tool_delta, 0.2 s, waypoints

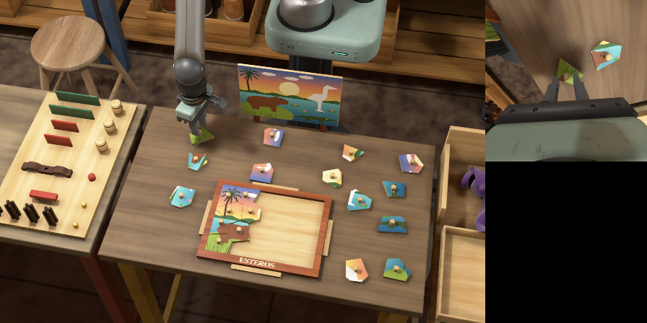R -188 1438 1140, 0 100 0, -47 0 -88, 28. Base. Camera 1480, -4 81 58, 100 5 0

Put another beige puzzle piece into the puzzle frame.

R500500504 B500500500
